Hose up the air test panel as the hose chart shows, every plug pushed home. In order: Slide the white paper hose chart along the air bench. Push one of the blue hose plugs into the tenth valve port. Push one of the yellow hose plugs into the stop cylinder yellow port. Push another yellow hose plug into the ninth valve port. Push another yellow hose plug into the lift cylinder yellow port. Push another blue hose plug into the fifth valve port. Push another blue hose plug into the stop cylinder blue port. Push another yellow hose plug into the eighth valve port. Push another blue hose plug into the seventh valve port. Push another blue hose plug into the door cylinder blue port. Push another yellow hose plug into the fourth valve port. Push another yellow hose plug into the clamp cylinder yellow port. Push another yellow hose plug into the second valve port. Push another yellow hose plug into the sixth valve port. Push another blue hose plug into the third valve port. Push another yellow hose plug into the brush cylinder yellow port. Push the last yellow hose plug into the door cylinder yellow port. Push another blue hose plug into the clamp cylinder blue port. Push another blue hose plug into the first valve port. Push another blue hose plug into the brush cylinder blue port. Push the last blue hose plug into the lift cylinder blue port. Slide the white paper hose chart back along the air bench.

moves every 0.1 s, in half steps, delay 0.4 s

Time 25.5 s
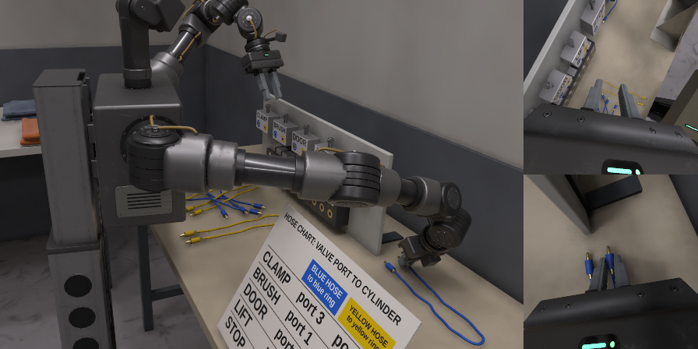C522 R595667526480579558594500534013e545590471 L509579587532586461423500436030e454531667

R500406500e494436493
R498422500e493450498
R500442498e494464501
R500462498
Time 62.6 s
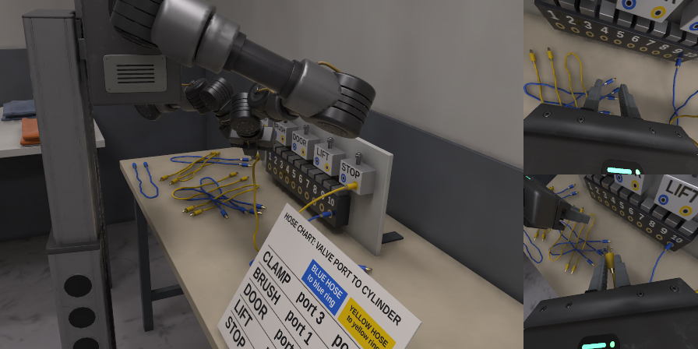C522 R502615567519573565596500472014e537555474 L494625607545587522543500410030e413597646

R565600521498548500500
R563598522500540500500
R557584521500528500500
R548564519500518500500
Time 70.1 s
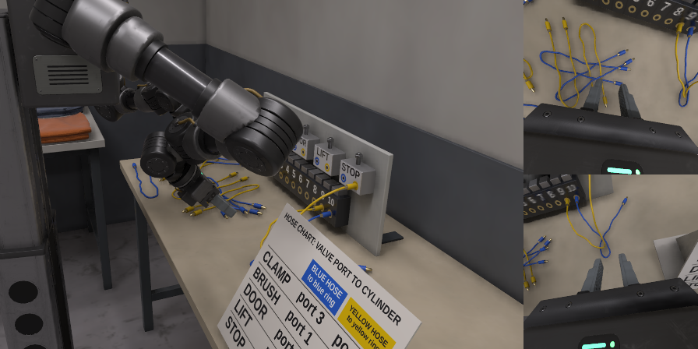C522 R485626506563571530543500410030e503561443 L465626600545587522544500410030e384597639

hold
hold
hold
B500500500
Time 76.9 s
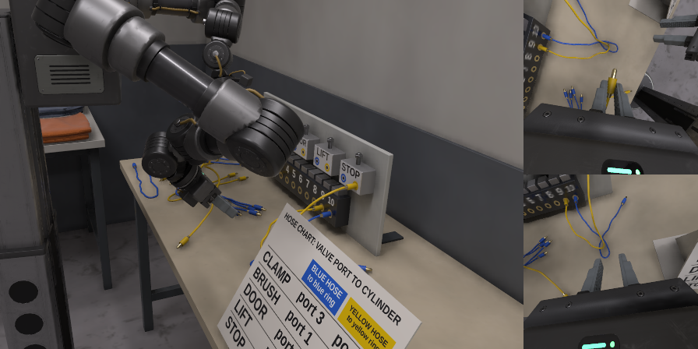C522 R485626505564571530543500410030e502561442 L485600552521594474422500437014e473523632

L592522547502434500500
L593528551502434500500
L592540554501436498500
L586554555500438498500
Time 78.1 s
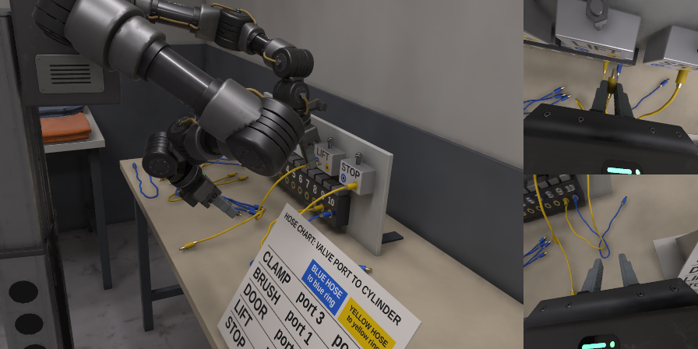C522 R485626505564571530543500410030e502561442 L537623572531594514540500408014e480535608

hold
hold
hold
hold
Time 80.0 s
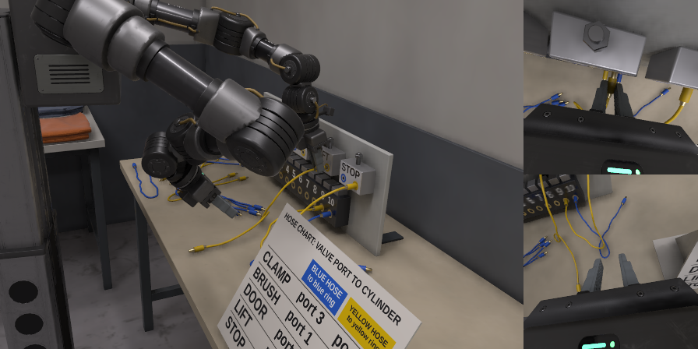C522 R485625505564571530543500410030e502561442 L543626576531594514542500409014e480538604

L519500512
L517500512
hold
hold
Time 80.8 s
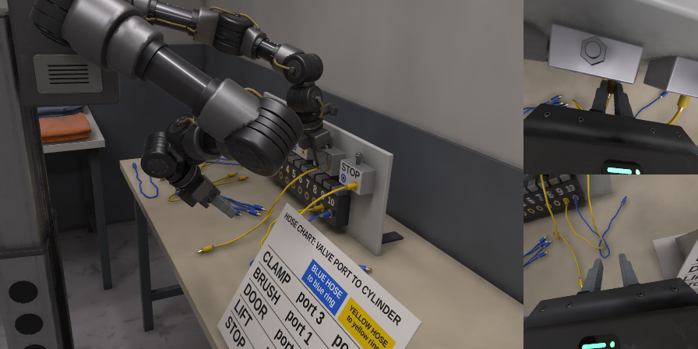C522 R484625505564571530543500410030e502561442 L545626577530594514542500409014e480538602

hold
hold
hold
hold
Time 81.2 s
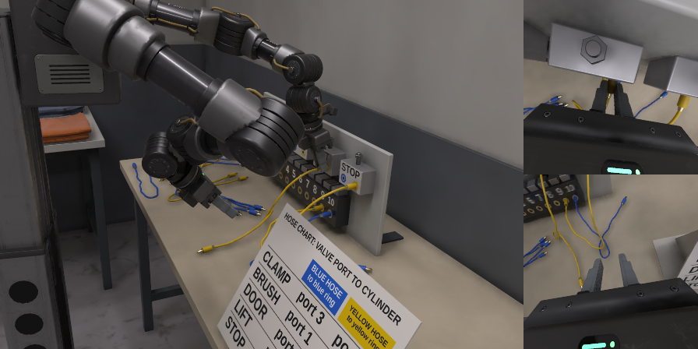C522 R485626505564571530543500410030e502561442 L545626577531594514542500409014e480538603

hold
L499500504500498500516
hold
hold
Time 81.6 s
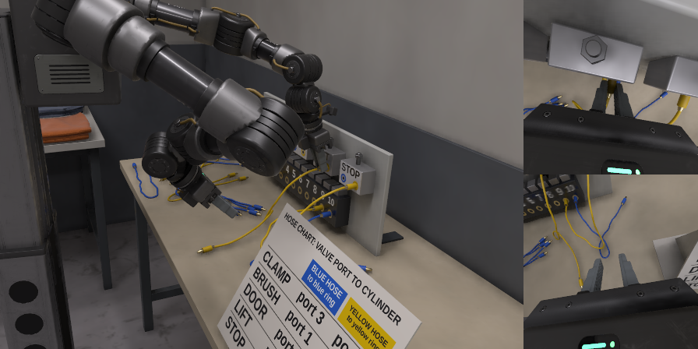C522 R485625505564571530543500410030e502561442 L545626577531594514542500409014e480538603

hold
hold
hold
L497496497
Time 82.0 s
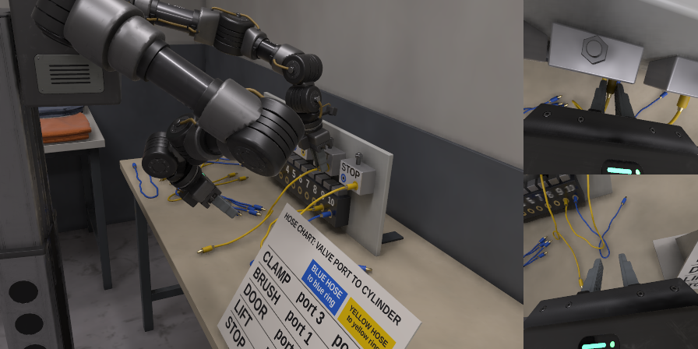C522 R485625505564571530543500410030e502561442 L545626577531594514543500410030e480538604

L484484492500502500500
L466474488502506500500
L441474486501512498500e495484547
L420480487501520498500
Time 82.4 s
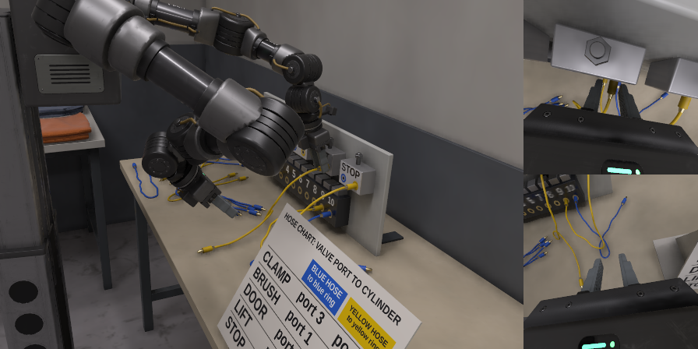C522 R485625505564571530543500410030e502561443 L544626577531594514543500410030e480538604

L410494504501532498500
L409508525501540496500
L416522552501546496500
L425526572499548496500e434508624
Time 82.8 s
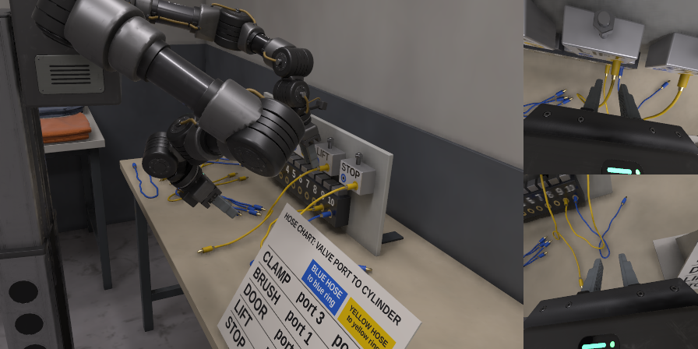C522 R485626505564571530543500410030e502561442 L535621574533594513536500407030e479535610

L435524578499546494500e422504624
L446516573499542494500
L451514568499538496500
L455516561499534496500
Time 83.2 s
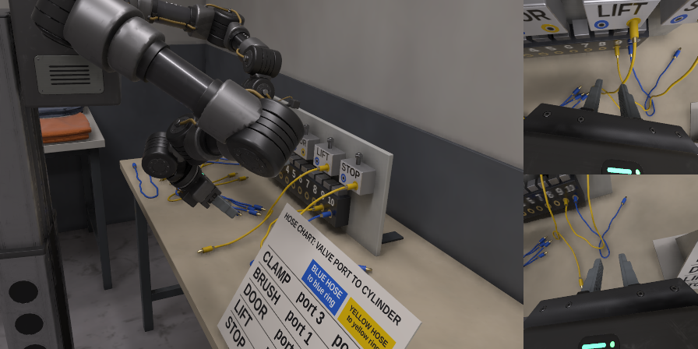C522 R485626505564571530543500410030e502561442 L517623581539592503506500400030e472537630

L460528553499534496500
L464544546497534497500
L468568537497532497500e444530530
L474588529497528497500e462540512
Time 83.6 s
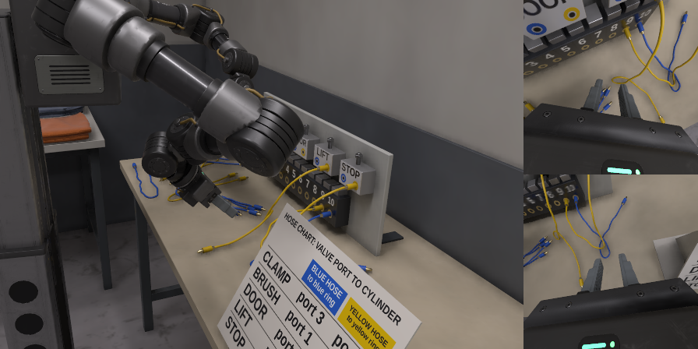C522 R485625505564571530543500410030e502561442 L505626597541590490476500403030e454537654

L483590516499522496500e480548495
L491580506499514496500e490548486
L496562501500508498500e498538484
L498544500500504500500e502528485
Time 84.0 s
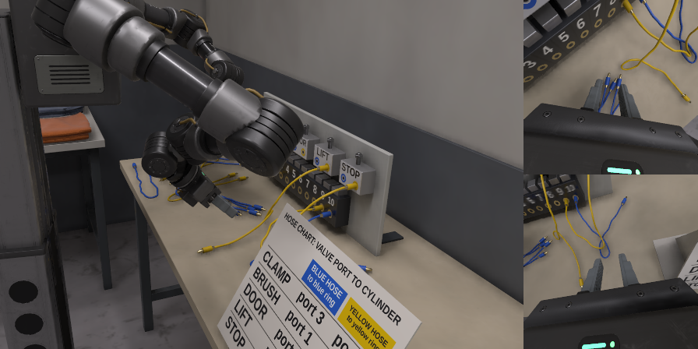C522 R485625505564571530543500410030e502561442 L497638606540589479453500412030e439542665

L500522500e502514491
Le501504498
L500500500
hold
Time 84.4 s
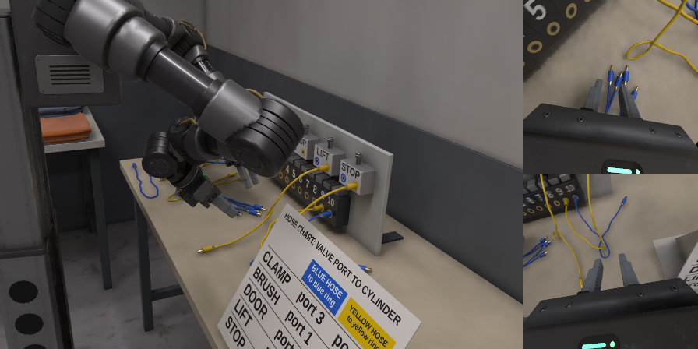C522 R485626505564571530543500410030e502561442 L495654608539588474444500417030e437551663

L503502497500500500491
L519510487500496500500
L537520476500490500500
L547532472500486500500
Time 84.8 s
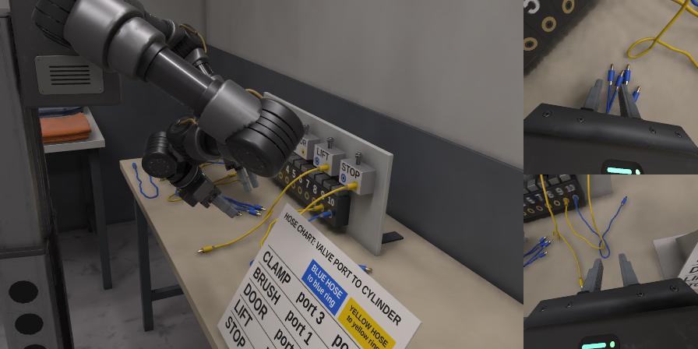C522 R485625505564571530543500410030e502561442 L495656608539588474444500417030e437553662

L545538474500486500500
L533534482
L518528489
L507526496
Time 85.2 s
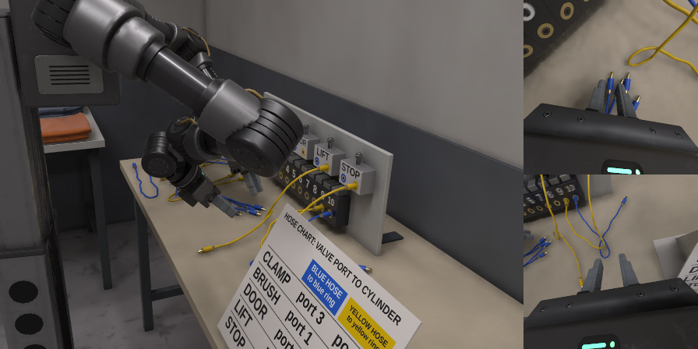C522 R485625505564571530543500410030e502561442 L501659605540588476448500414021e440556658

L500526500
L498522500
L500514498e504504491
L500506498
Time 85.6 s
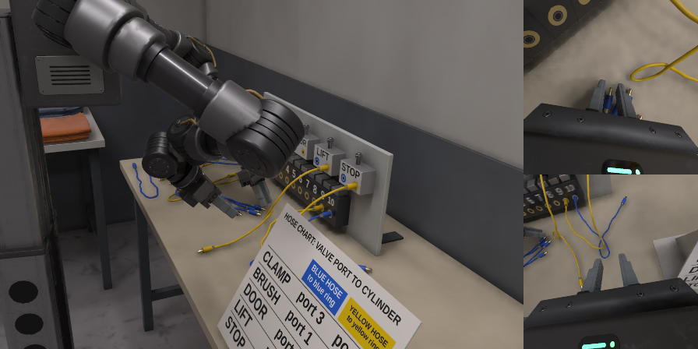C522 R485626505564571530543500410030e502561442 L507667601541588478453500412021e445562650

L502500500500500500479
L500500500
hold
L501496506
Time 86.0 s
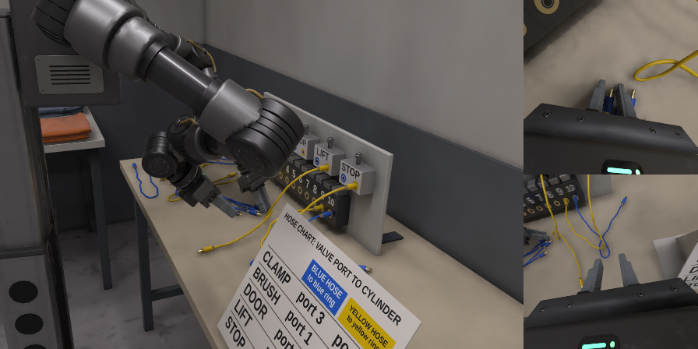C522 R485625505564571530543500410030e502561442 L507671601541588478453500412021e445565647

L508492515
L513496519
L511504520500500500512
L507504511
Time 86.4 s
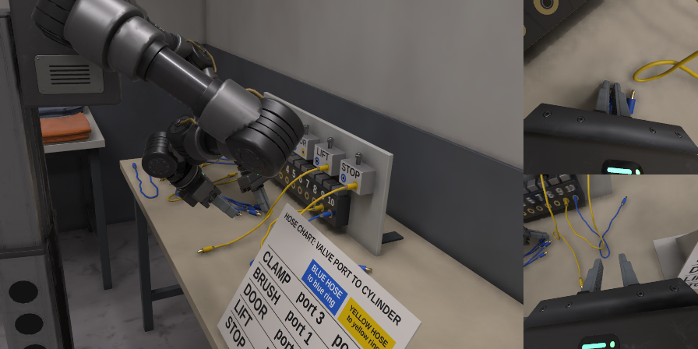C522 R485625505564571530543500410030e502561442 L507671601541588478453500412007e446565647

hold
L500500500
L498496500500500500505
L498480500
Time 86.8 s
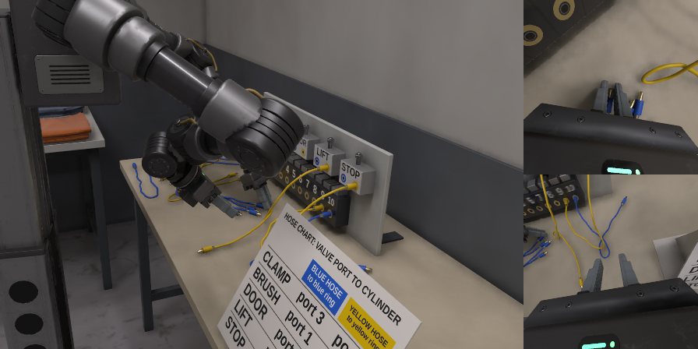C522 R485625505564571530543500410030e502561442 L509671605541588478453500412018e446564648

L491458504500500500506
L448438529
L407430550e430442591
L429452538e447458562
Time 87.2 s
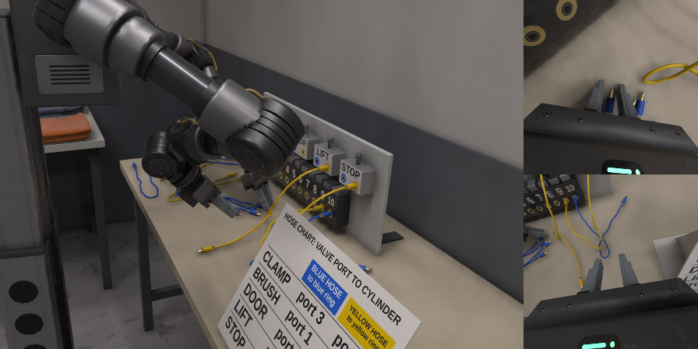C522 R485626505564571530543500410030e502561442 L509670605541588477452500412024e446564648

L472484513e481486521
L498500499500500500500e497498503
hold
hold
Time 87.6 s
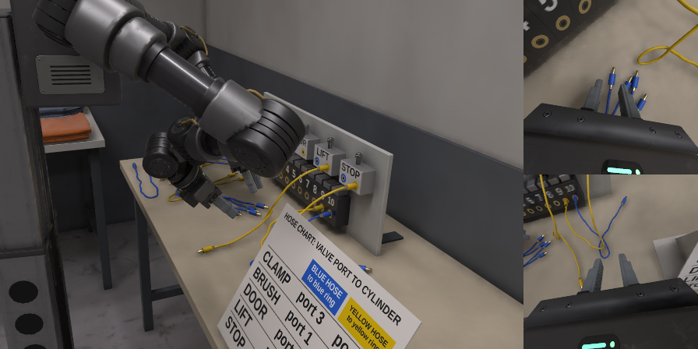C522 R485626505564571530543500410030e502561442 L497657612541588478453500412030e437555661

L517526487500496500503
L534548477500492500500
L530548478500494500500
L519536487500498500495
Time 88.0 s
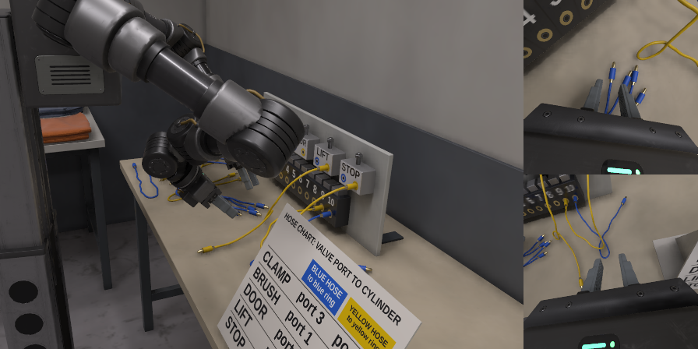C522 R485626505564571530543500410030e502561442 L496656612541588478453500412030e435553663

L509530494
L500526500
L498520500500500500505
L498514500
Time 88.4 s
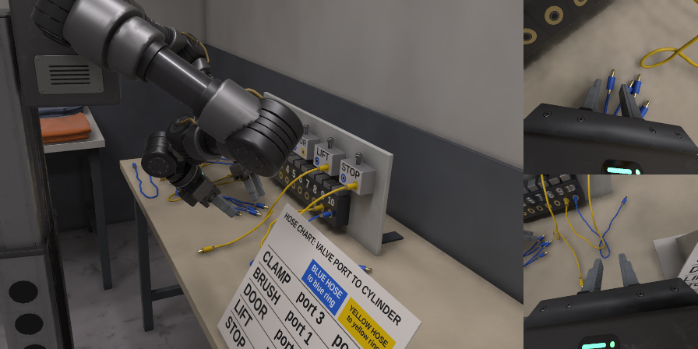C522 R485626505564571530543500410030e502561442 L502666608542588479456500410033e440561655

L500506500
L502500500500498500472
hold
L498500499
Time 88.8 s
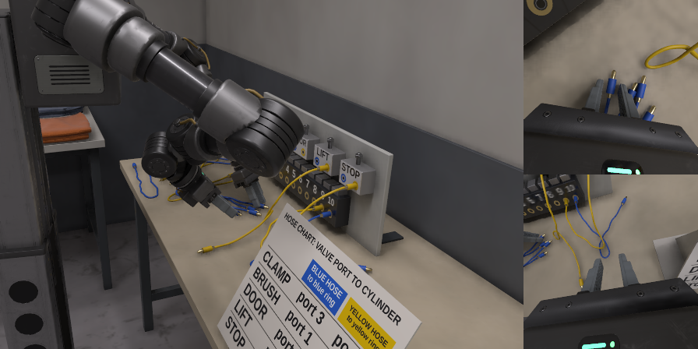C522 R485625505564571530543500410030e502561442 L502670608542588479456500410028e440564653

hold
L500500500
hold
hold
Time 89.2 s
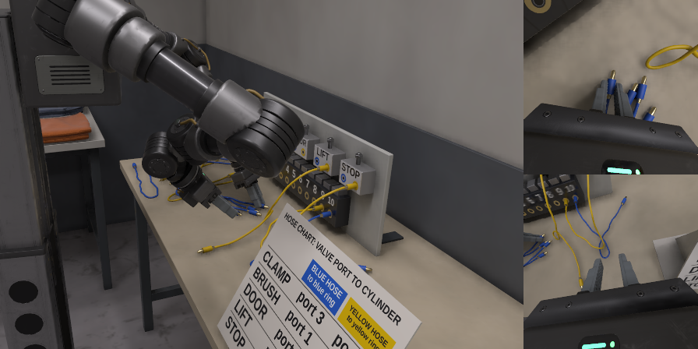C522 R485626505564571530543500410030e502561442 L502670608542588479457499410013e440564653

L489476507e496480517
L475450514502496500500e483462539
L454432522500486500500e462456555
L438422524500476500500e449456560
L434430508500466500500e451472545
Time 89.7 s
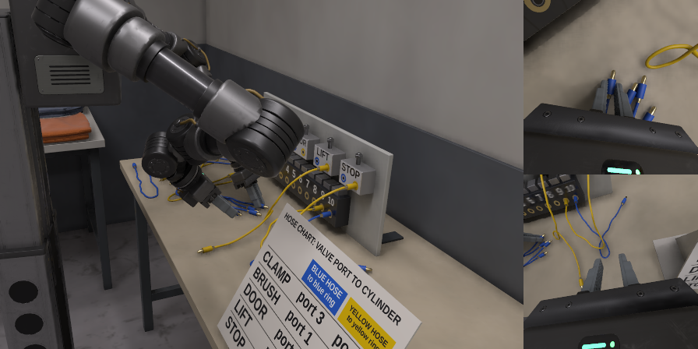C522 R485626505564571530543500410030e502561442 L501668608542588480457500410013e440562654

L437444489500458500500e467490525
L461462477500456500500e494504501
L487478474500458500500e518514483
L514488480500462500500e536516471
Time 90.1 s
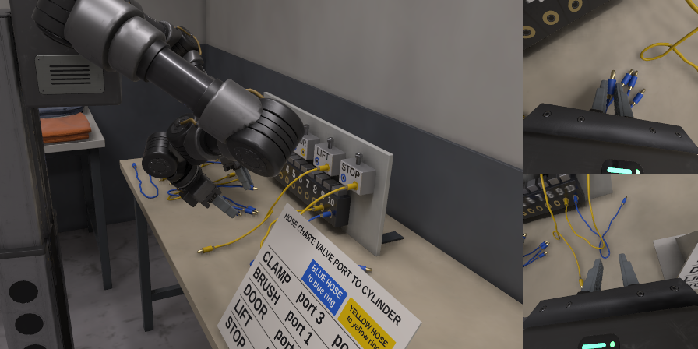C522 R485626505564571530543500410030e502561442 L491655612545588486469500405013e433555664

L534492489500464500500e547514464
L561498505500462500500e555512457
L584506516500460502500e559514448
L595524524500464502500e554516445
